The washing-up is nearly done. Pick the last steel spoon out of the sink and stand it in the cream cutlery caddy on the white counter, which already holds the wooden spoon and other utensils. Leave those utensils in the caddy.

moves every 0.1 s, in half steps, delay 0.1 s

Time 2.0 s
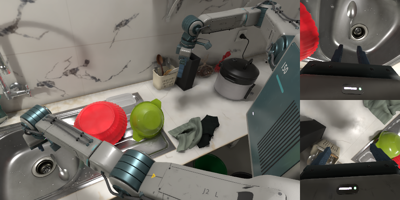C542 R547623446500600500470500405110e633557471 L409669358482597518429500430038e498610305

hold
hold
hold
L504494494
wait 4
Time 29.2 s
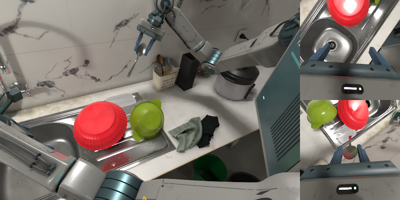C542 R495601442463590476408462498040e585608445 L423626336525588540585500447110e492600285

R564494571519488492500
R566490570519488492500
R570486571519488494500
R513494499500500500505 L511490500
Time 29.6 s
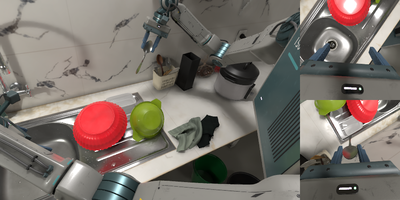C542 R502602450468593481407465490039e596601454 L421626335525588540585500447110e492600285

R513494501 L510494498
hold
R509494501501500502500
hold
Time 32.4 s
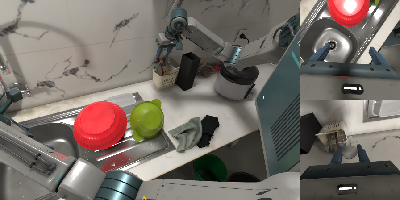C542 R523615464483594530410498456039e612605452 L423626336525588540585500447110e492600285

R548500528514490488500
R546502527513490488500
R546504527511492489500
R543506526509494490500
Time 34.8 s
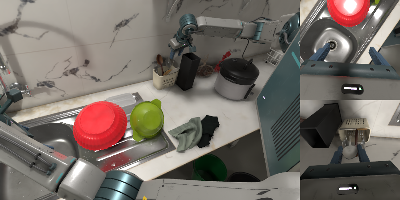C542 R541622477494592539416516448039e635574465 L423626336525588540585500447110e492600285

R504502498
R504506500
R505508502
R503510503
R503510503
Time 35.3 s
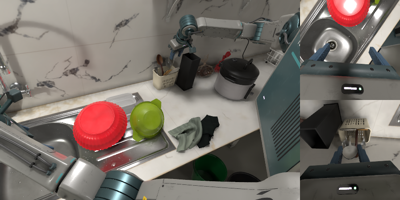C542 R541623478494592539416516448039e635574464 L423626336525588540585500447110e492600285

R503512501
R503510501
R503510501499500503500
R502510504
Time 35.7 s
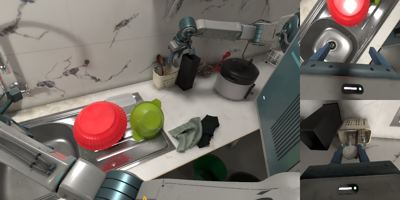C542 R541625479494592539416516448039e635577464 L423626336525588540585500447110e492600285

R502510504
R501510502
R503510501
R503510501
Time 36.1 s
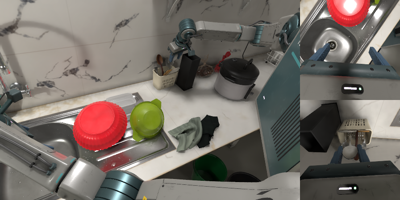C542 R541628479493592538416515448039e636578463 L423626336525588540585500447110e492600285

R503512501
R503512501
R502512504
R502510504498500501500
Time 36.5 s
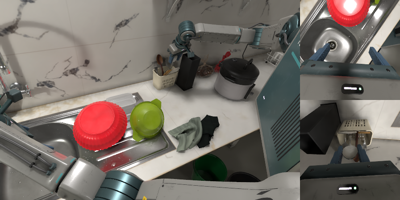C542 R541630480493592538416515448039e636580462 L423626336525588540585500447110e492600285

R502510504
R503510501
R503510501
R503510501
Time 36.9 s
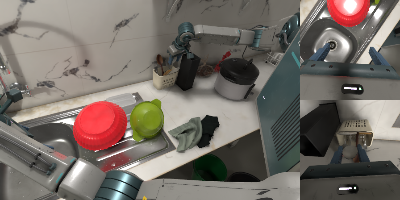C542 R541633481492593537416514448039e636582461 L423626336525588540585500447110e492600285

R501510502
R501510502
R502510504
R502510504
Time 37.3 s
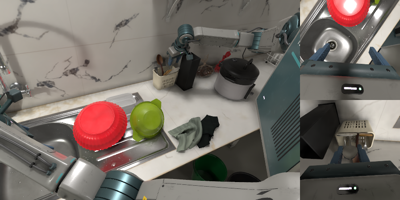C542 R541635482492593537416514448039e636584460 L423626336525588540585500447110e492600285

R503510501499502503500
R503510501
R503510501
R501510502
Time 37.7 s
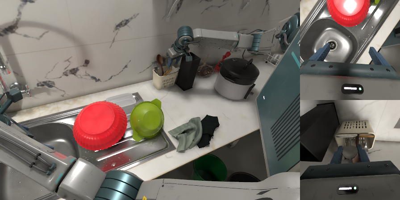C542 R541637482492593537416513448039e636586459 L423626336525588540585500447110e492600285

R501510502
R501510502
R501510502
R501510502
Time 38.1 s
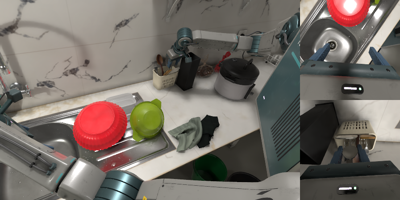C542 R541640483492593536415513448039e636588458 L423626336525588540585500447110e492600285

R501510502
R501510502498500501500
R501510502
R501510502
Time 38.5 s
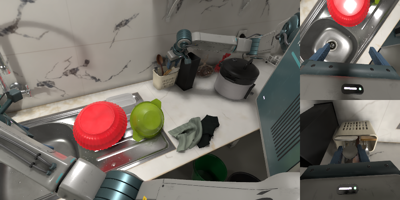C542 R540642484492593536415513448039e636590457 L423626336525588540585500447110e492600285

R501510502
R501510502
R501510502
R501512502
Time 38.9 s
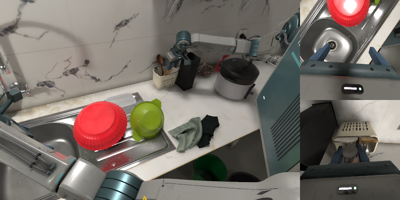C542 R540644485491593536415512448039e635592456 L423626336525588540585500447110e492600285

R501512502
R501512502498500501500
R501510502
R502510504
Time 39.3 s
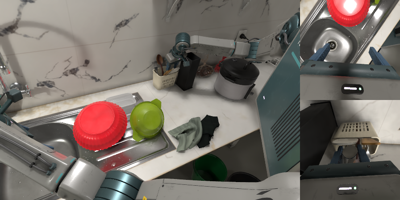C542 R540647485491593536415512448039e635594455 L423626336525588540585500447110e492600285

R503510501
R503508501
hold
hold
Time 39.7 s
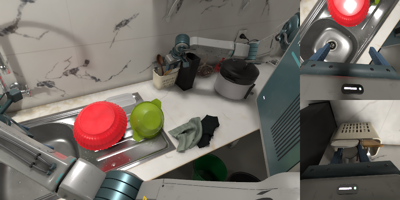C542 R540649486491593535415512448039e635596454 L423626336525588540585500447110e492600285

R501498497501500502500
hold
hold
R502496499
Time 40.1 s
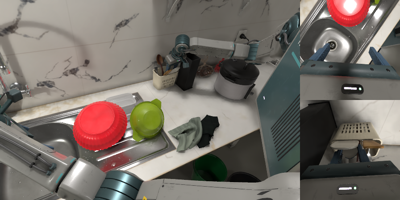C542 R540650486491593535415511448039e635596454 L423626336525588540585500447110e492600285

R502496499500500500517
hold
hold
R501496497
hold
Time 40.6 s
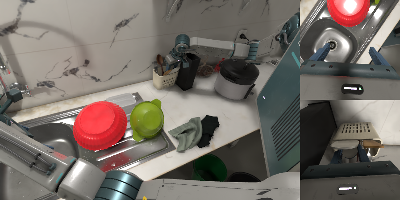C542 R540650486491593535415511448043e635596454 L423626336525588540585500447110e492600285

hold
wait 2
R503494497
R504490494
R505482491
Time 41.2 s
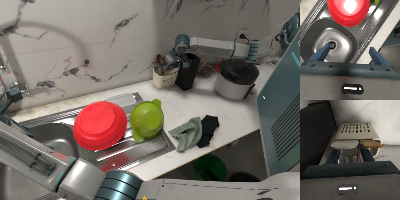C542 R540649486491593535415511448056e635596454 L423626336525588540585500447110e492600285

R506470489
R507460486
R506450482
R506446478
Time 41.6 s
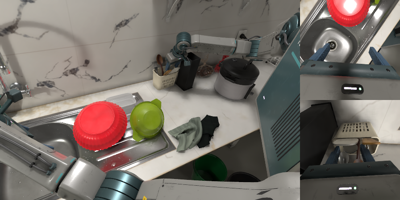C542 R541645484491593535415511448056e636592456 L423626336525588540585500447110e492600285

R505444476
R507446475
R507450475
R507456475
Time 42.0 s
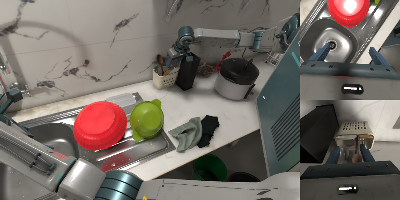C542 R541637481491593535415511448056e637583460 L423626336525588540585500447110e492600285

R507460475
R506466474
R508470471
R509476468500500500511
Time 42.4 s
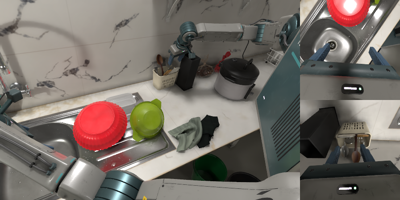C542 R542631477491593535415511448056e637575463 L423626336525588540585500447110e492600285

R510478466
R509480464500500500521
R510482461
R510484457500500500511
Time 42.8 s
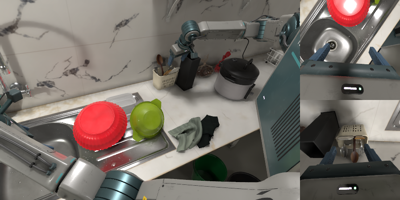C542 R543628472491593535415511448077e638571465 L423626336525588540585500447110e492600285

R512488454
R512490454500500500511
R510492457
R508494462500500500511
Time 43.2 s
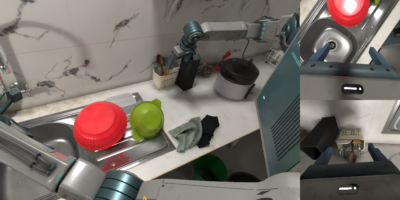C542 R544626465491593535415511448099e638572464 L423626336525588540585500447110e492600285

R507496469
R504496479
hold
hold
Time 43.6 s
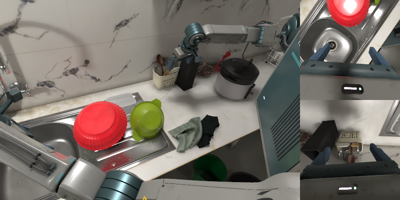C542 R545626460491593535415511448110e638577463 L423626336525588540585500447110e492600285

hold
hold
hold
hold
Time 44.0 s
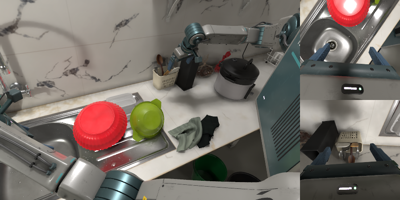C542 R545626460491593535415511448110e638578462 L423626336525588540585500447110e492600285

hold
hold
hold
hold
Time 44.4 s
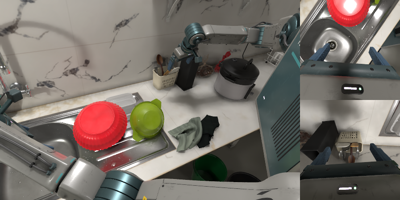C542 R545626460491593535415511448110e638578462 L423626336525588540585500447110e492600285

hold
hold
hold
hold
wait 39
done
